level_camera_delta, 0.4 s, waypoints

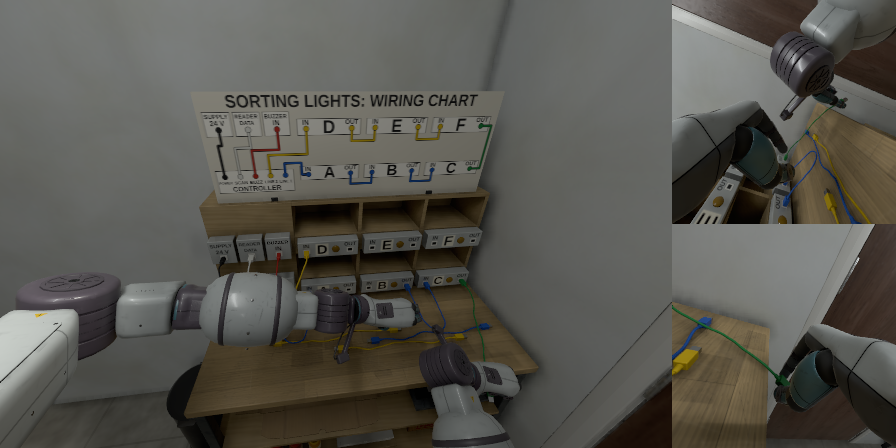R 412 705 365, 28 94 19, 95 -24 -17, 5, tips 22 39 153, 24 75 155, 9 55 79. L 188 558 474, 43 72 55, -90 40 17, 11, tips 22 -36 153, 24 -80 155, 9 -55 93. Base. Head 0 29. Camera 695, 0 48 88, 100 0 0

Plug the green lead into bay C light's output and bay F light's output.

R500500500500500500514t500490500i499510500m500500507 Lt500500500i500500500m500500500 B500500500
